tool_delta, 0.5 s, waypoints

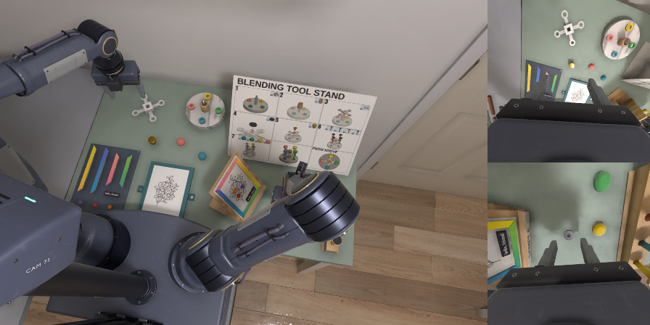R 142 1047 266, 0 100 0, 97 0 -24, 46. L -334 848 551, 0 100 -1, 100 0 3, 76. Base. Camera 1105, 0 93 37, 100 0 0

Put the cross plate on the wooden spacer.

R500500500 L571494585499500466481 B500500500
